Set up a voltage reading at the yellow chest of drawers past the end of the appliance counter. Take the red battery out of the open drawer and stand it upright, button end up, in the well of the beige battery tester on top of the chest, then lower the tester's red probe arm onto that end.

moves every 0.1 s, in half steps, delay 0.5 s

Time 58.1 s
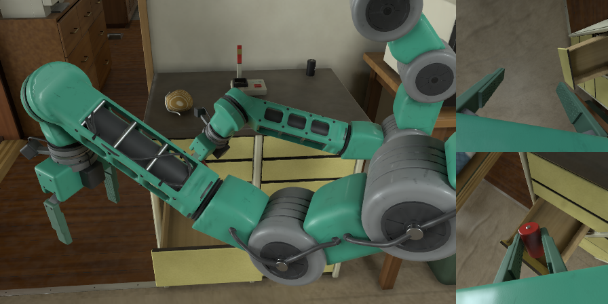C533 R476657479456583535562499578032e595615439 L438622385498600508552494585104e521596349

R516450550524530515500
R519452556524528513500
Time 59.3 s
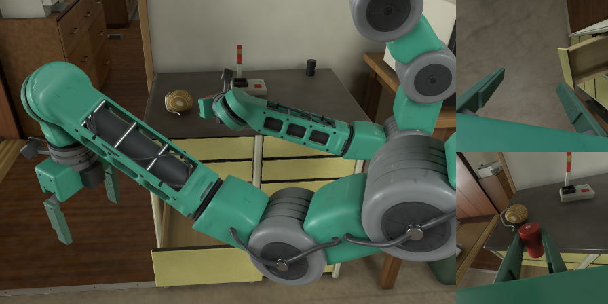C533 R487628515474536590596500528032e596615439 L438622385498600508552494585104e521596349

R515500538506508499500
R509500527504504500500
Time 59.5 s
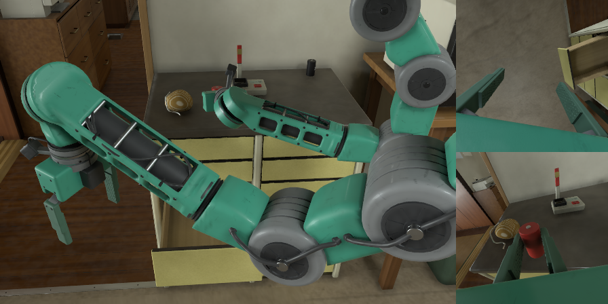C533 R491625526482528594598500519032e593617437 L438622385498600508552494585104e521596349

R506500515502502502500
R503500508
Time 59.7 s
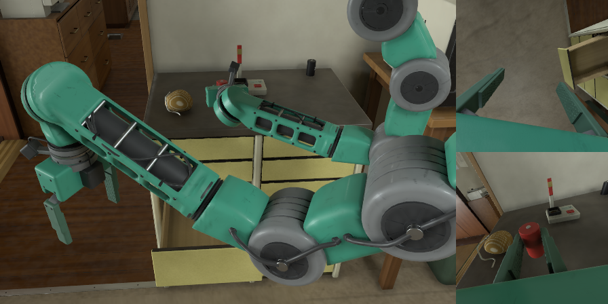C533 R494625535487522597599500513032e590618436 L438622385498600508552494585104e521596349

R500500504
hold
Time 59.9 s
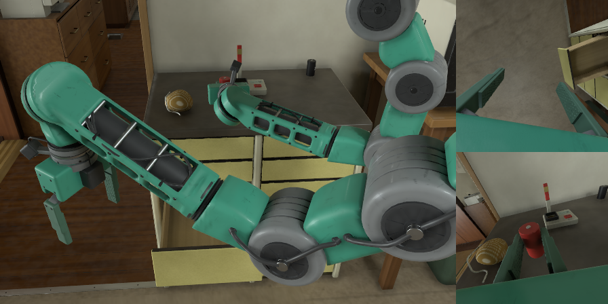C533 R496625540490518598600499510032e587618436 L438622385498600508552494585104e521596349

R500500500
hold
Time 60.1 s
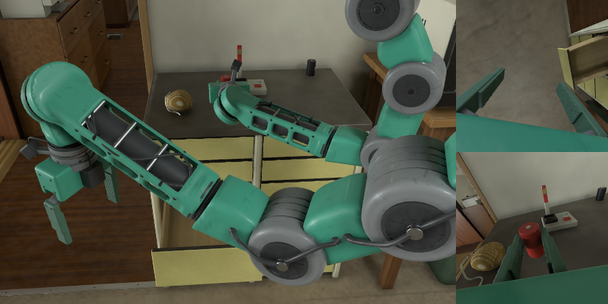C533 R497625542492517598600500509032e586619436 L438622385498600508552494585104e521596349

R500500504
R507500523
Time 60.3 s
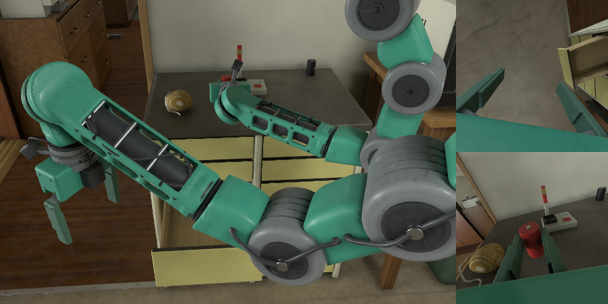C533 R497625543492517598600500508032e586619436 L438622385498600508552494585104e521596349

R514500547
R519502570
R523502586
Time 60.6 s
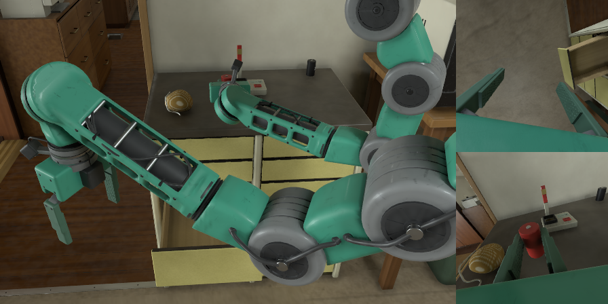C533 R497625543492517598600500508032e586619436 L438622385498600508552494585104e521596349

R526502594
R528500593
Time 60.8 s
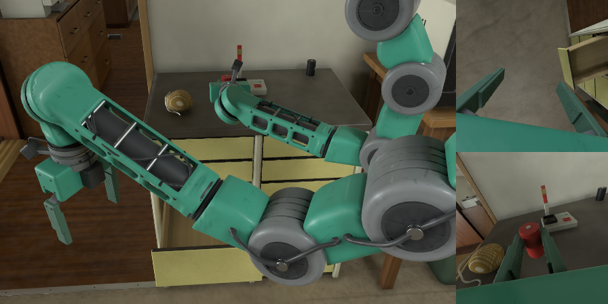C533 R497625543492517598600500508032e586619436 L438622385498600508552494585104e521596349

R527502589
R525502584
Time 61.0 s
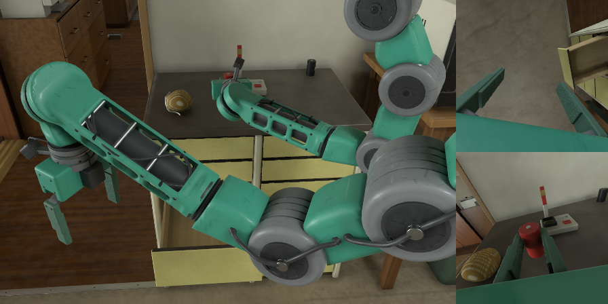C533 R499625549492517598600500508032e584619436 L438622385498600508552494585104e521596349

R522506576
R518510566
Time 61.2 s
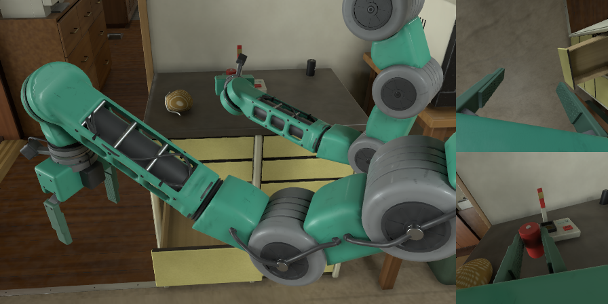C533 R501625559492517598600500508032e581620436 L438622385498600508552494585104e521596349

R514518549
R508520531
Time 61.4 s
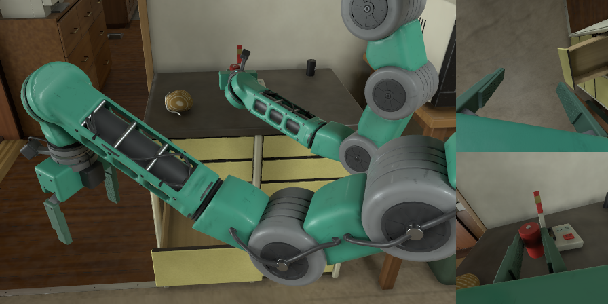C533 R504626569492517598600500508032e576620438 L438622385498600508552494585104e521596349

R504520516
R501512506
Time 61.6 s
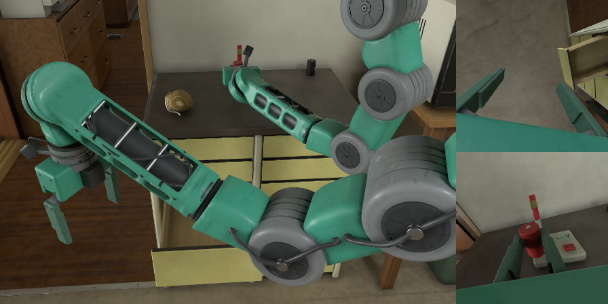C533 R507626577492517598600500508032e573621441 L438622385498600508552494585104e521596349

R500508502
R500504500
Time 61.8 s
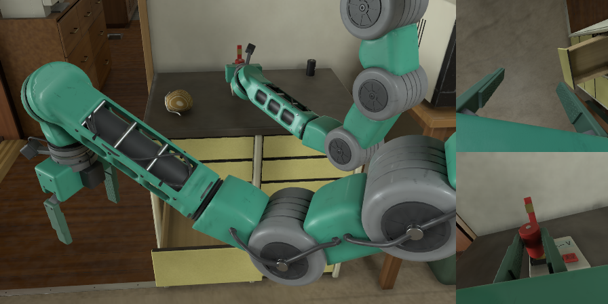C533 R508627584492517598600500508032e570621445 L438622385498600508552494585104e521596349

hold
hold
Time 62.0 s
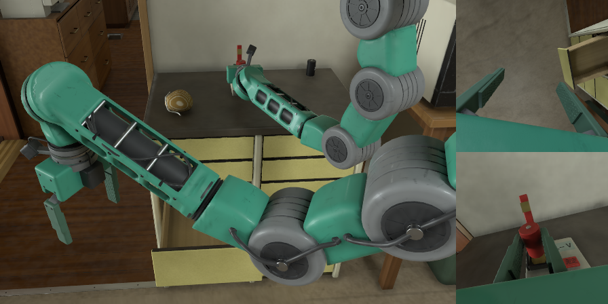C533 R509630586492517598600500508032e569621446 L438622385498600508552494585104e521596349

hold
R500502500
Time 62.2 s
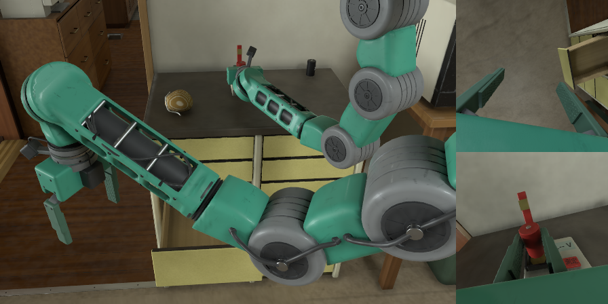C533 R509631587492517598600500508032e568621447 L438622385498600508552494585104e521596349

R498506500
R498510500
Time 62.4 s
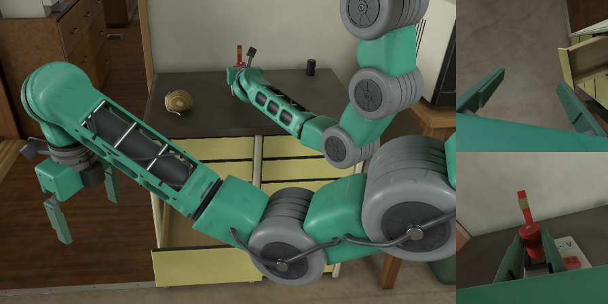C533 R509631587492517598600500508032e568621447 L438622385498600508552494585104e521596349

R498510500
R500510500
R500510500
R500512500
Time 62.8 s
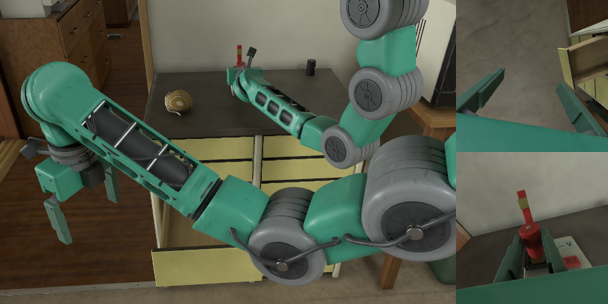C533 R509631587492517598600500508032e568621447 L438622385498600508552494585104e521596349

R500510500
R500508500
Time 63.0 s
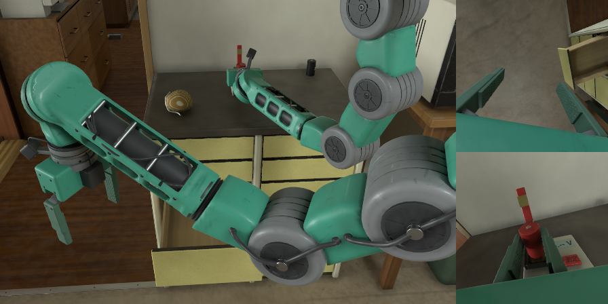C533 R509633587492517598600500508032e568621447 L438622385498600508552494585104e521596349

R500506500
R500506500
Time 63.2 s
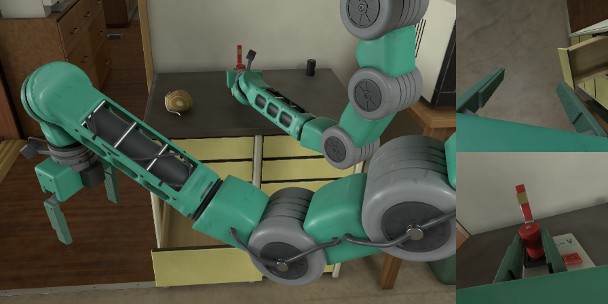C533 R509634587492517598600500508032e568621447 L438622385498600508552494585104e521596349

R500504500
R500506500
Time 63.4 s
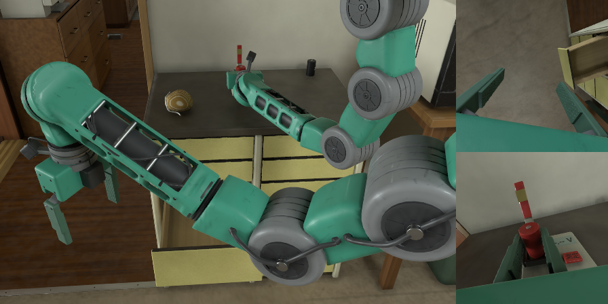C533 R509635587492517598600500508032e568621447 L438622385498600508552494585104e521596349

R500508500
R500500500
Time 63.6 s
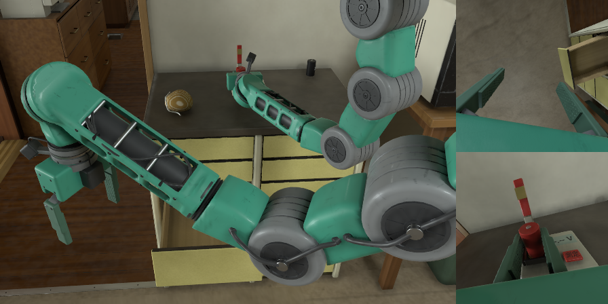C533 R509636587492517598600500508032e568622447 L438622385498600508552494585104e521596349

hold
hold
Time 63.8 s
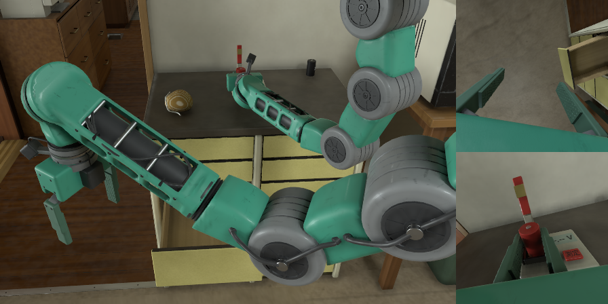C533 R509636587492517598600500508032e568622447 L438622385498600508552494585104e521596349

hold
hold
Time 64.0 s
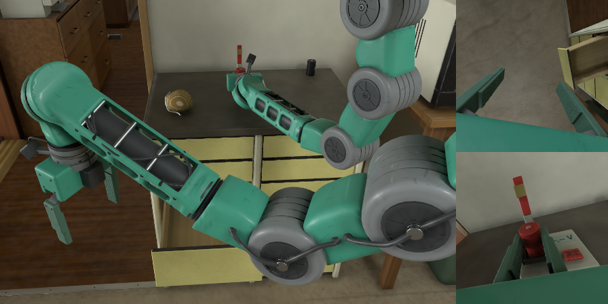C533 R509636587492517598600500508032e568622447 L438622385498600508552494585104e521596349

hold
R500500500500500500522
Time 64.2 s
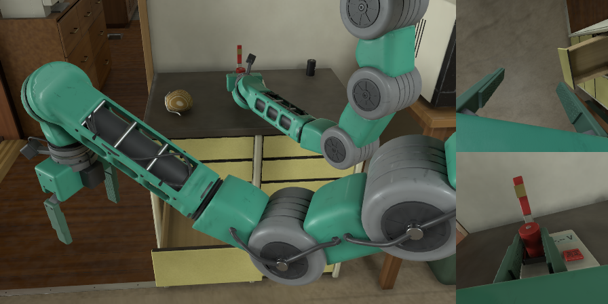C533 R509636587492517598600500508032e568622447 L438622385498600508552494585104e521596349

hold
hold
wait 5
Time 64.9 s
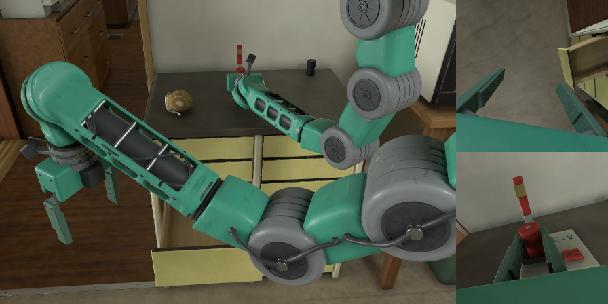C533 R509636587492517598600500509032e568622447 L438622385498600508552494585104e521596349

hold
R500494500494502499500
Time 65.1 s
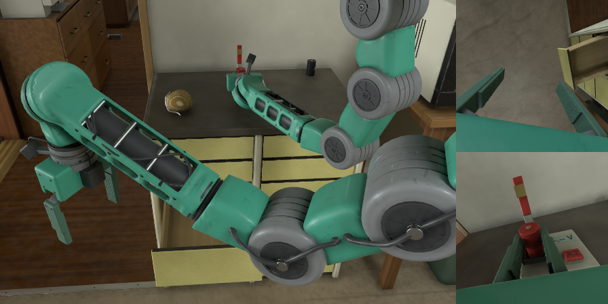C533 R509636587492517598600500509034e568622447 L438622385498600508552494585104e521596349

R500488500488502498500
R500476502482500498500
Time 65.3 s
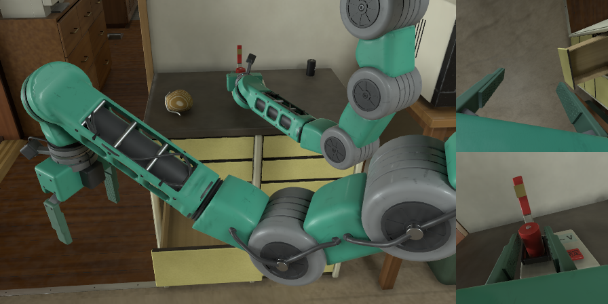C533 R509636587492517598600500508050e568622447 L438622385498600508552494585104e521596349

R502472500476500499500
R500466500469500498500
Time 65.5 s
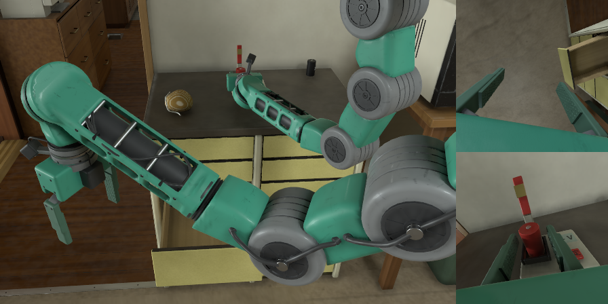C533 R509636587492517598600500508054e568622447 L438622385498600508552494585104e521596349

R498468498468500498500
R498466500469500498500
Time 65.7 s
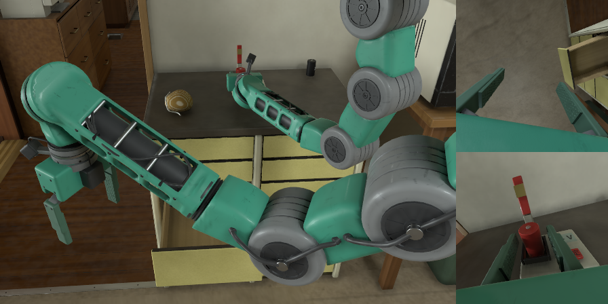C533 R509636587492519598600500508054e568621447 L438622385498600508552494585104e521596349

R500470498473500497500
R500482498484498498500
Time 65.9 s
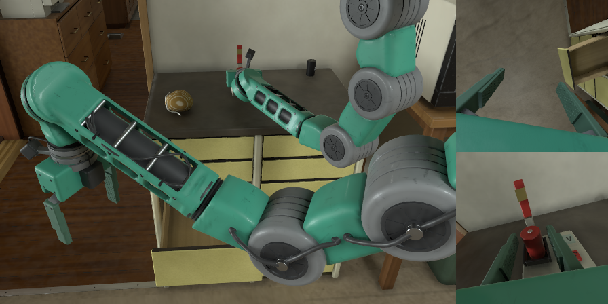C533 R509634587493525597600499508054e568621448 L438622385498600508552494585104e521596349

hold
hold
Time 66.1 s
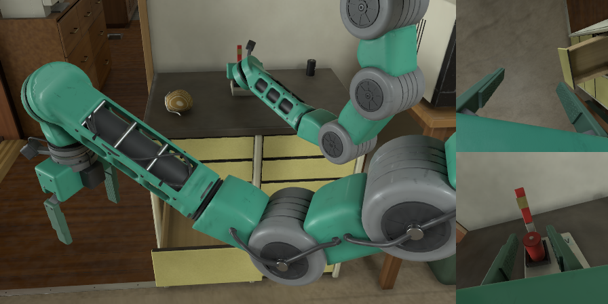C533 R509631587493535593600500508054e567619450 L438622385498600508552494585104e521596349

hold
R499490506490502499460
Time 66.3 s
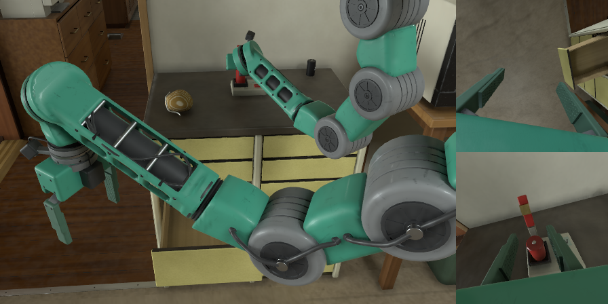C533 R509627587493545589600500508054e565617453 L438622385498600508552494585104e521596349

R499478510480502499460
R498464516472500499460
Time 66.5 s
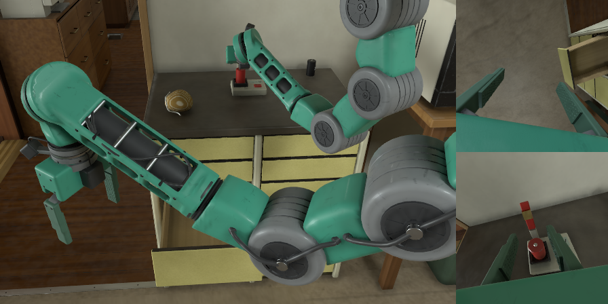C533 R509625587493551586600500508054e563616455 L438622385498600508552494585104e521596349

R500466516468500498500
R498466518465500496500
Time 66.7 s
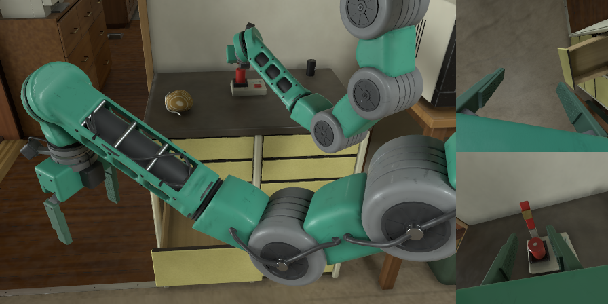C533 R509625586493551586600500509054e563616455 L438622385498600508552494585104e521596349

R497468523463500497460
R498470531464500498460
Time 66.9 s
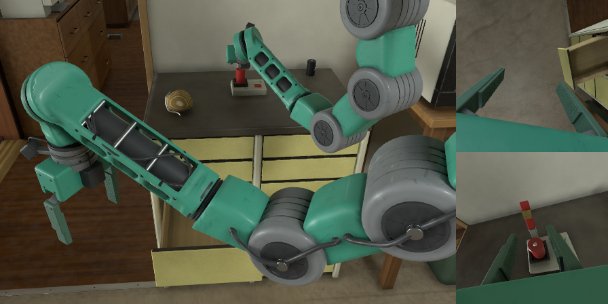C533 R509625587493554584600499508054e562616457 L438622385498600508552494585104e521596349

R498476536466500498466
R498486547469500498500
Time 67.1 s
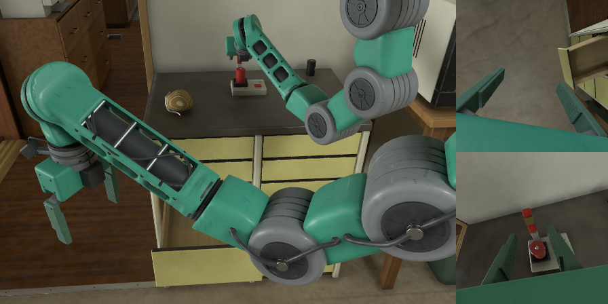C533 R509621588494561579600500508054e560613462 L438622385498600508552494585104e521596349

R496498551473500497500
R499516544482500498500
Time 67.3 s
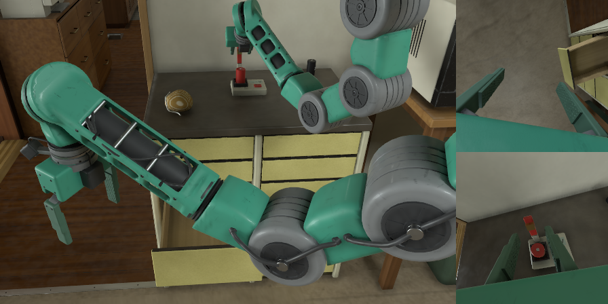C533 R509618590495571571600500508043e556609469 L438622385498600508552494585104e521596349

R500530532488500499500
R500542516
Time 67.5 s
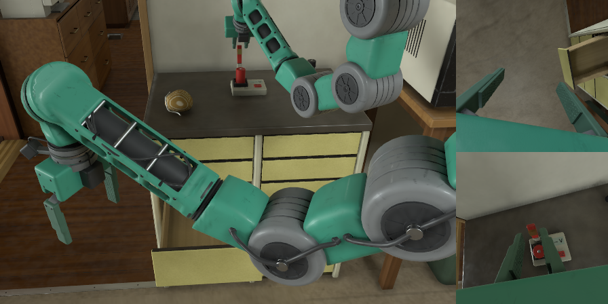C533 R508615593495579561600500508025e552603478 L438622385498600508552494585104e521596349

R499536506498500500500
R499520490
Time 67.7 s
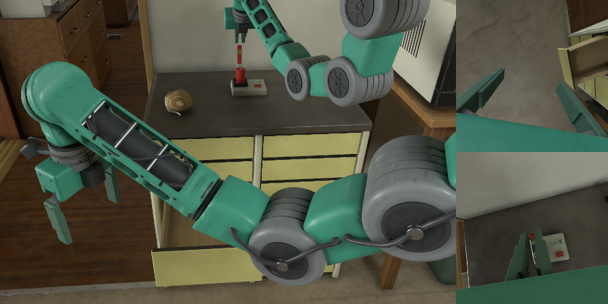C533 R508613598496586551600500508007e549596487 L438622385498600508552494585104e521596349

R501502476
R502494464
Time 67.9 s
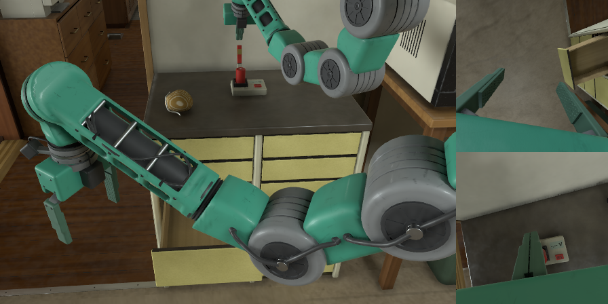C533 R508614603497589545600500508000e547590494 L438622385498600508552494585104e521596349

R503494457
R503498455
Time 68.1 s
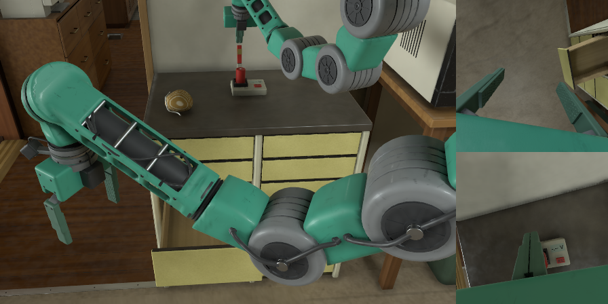C533 R508618605497591542600500508000e547589496 L438622385498600508552494585104e521596349

R503506455
R503514457
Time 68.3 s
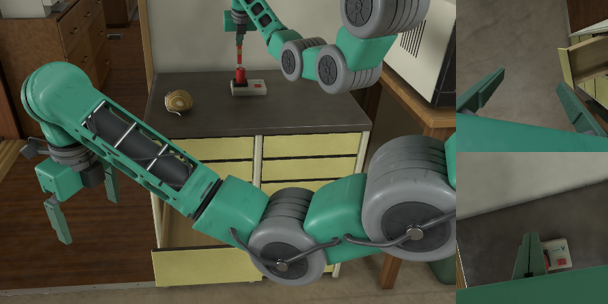C533 R508621605497591542600500508000e547590496 L438622385498600508552494585104e521596349

R503522459
R502528468
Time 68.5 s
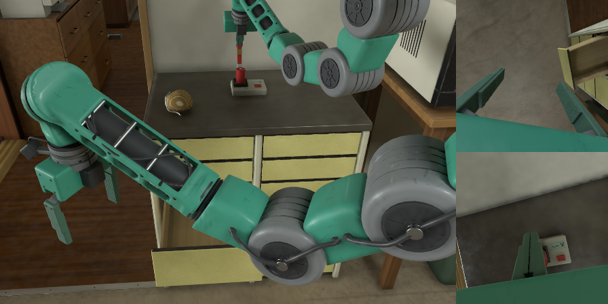C533 R508620601497591542600500508000e548592493 L438622385498600508552494585104e521596349

R501532474
R500530482
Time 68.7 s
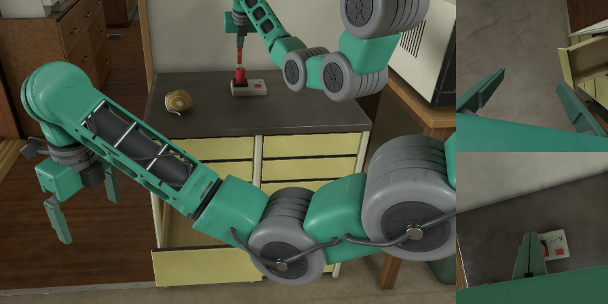C533 R508619596497591542600500508000e549594489 L438622385498600508552494585104e521596349

R501528488
R501522494
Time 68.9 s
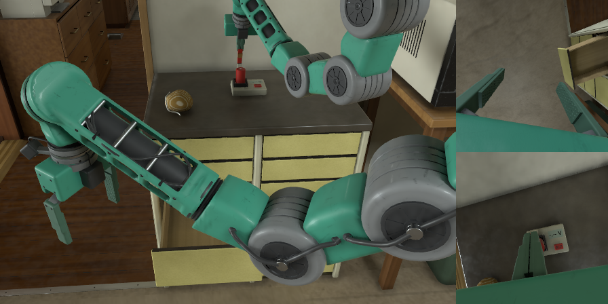C533 R508621592496591542600500508000e550597486 L438622385498600508552494585104e521596349

R502514498
R500506498
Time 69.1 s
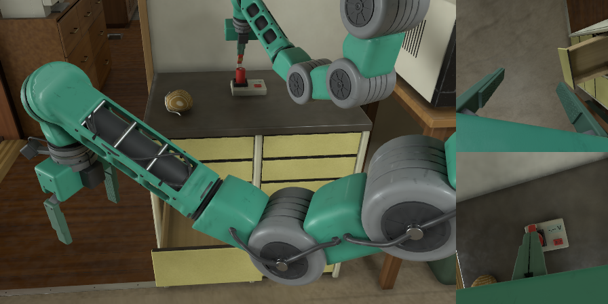C533 R509624588497591542600500508000e551600482 L438622385498600508552494585104e521596349

hold
hold
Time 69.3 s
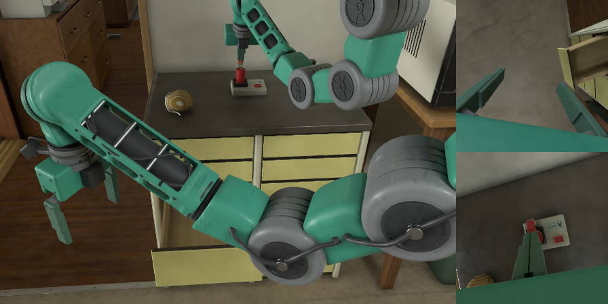C533 R509627586497591542600500508000e552601480 L438622385498600508552494585104e521596349

hold
R500488500500500500540
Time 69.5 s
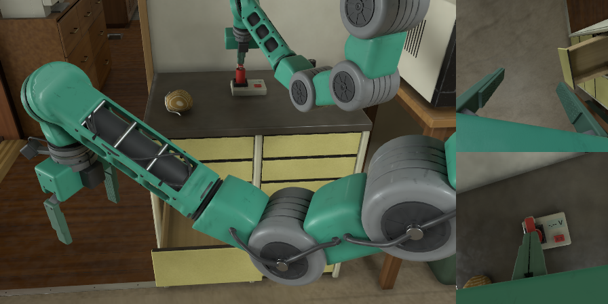C533 R509629585497591542600500508000e552602479 L438622385498600508552494585104e521596349

R500472498500500500540
R501456490500500500540
